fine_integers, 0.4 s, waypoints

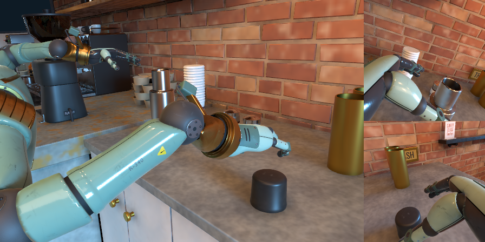R 409 -422 1134, 58 50 -64, 70 -71 7, 81, tips 13 -10 103, 18 89 104, 3 90 105. L 443 65 1259, 37 -83 -41, -93 -36 -10, 81, tips 13 10 103, 18 -89 104, 3 -89 105. Camera 24 -713 1333, 60 75 -29, 77 -63 -4
40949,-42247,113419,-24208,-10379,-11756,8060,1261,-1033,10330,1783,8902,10426,339,8957,10526,44303,6459,125881,18305,-13358,12627,8060,1270,1030,10332,1781,-8900,10427,344,-8949,10526

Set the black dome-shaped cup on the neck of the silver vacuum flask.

43137,-45678,108083,-23758,-7487,-13713,8060,1259,-1023,10334,1785,8896,10429,337,8951,10528,46135,6941,118922,16141,-10122,15390,8060,1268,1027,10333,1784,-8897,10428,345,-8946,10526
